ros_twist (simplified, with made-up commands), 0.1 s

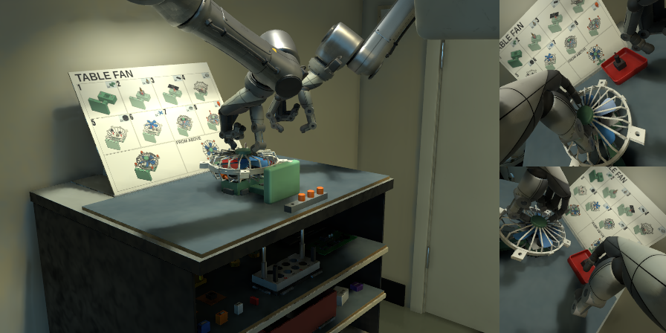R 648 -196 113, 0 1 -100, 79 61 1, 22, tips 15 24 122, 17 78 123, 7 47 80, -11 44 71. L 625 -29 98, 0 0 -100, -99 -13 0, 29, tips 15 -20 122, 16 -82 123, 7 -47 80, -11 -44 71. Camera -245 675 346, 75 -62 -25, -64 -77 -2

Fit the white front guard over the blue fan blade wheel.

right_twist: {linear: {x: 0.000, y: 0.000, z: 0.000}, angular: {x: 0.00, y: 0.00, z: 0.00}}
right_gripper: {position: 0.023}
right_thumb: {thumb_x: 0.000, thumb_y: 0.000, thumb_z: 0.000}
right_index: {index_x: 0.000, index_y: 0.000, index_z: 0.000}
right_middle: {middle_x: 0.000, middle_y: 0.000, middle_z: 0.000}
right_ring: {ring_x: 0.000, ring_y: 0.000, ring_z: 0.000}
left_twist: {linear: {x: -0.001, y: -0.002, z: -0.004}, angular: {x: 0.00, y: 0.00, z: 0.00}}
left_gripper: {position: 0.028}
left_thumb: {thumb_x: 0.000, thumb_y: 0.000, thumb_z: 0.000}
left_index: {index_x: 0.000, index_y: 0.000, index_z: 0.000}
left_middle: {middle_x: 0.000, middle_y: 0.000, middle_z: 0.000}
left_ring: {ring_x: 0.000, ring_y: 0.000, ring_z: 0.000}
